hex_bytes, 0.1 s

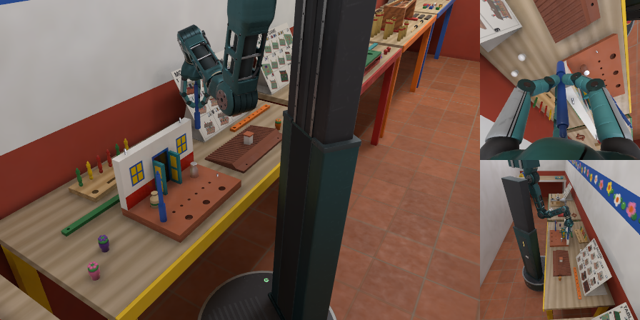R -143 533 1226, -1 100 0, -1 0 -100, 7, tips 0 -9 152, 11 6 152, -12 7 152. Base. Camera 774, 0 53 85, 100 0 0

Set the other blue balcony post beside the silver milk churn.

8708798667FF808803FFF800800800800800800800800800800800800
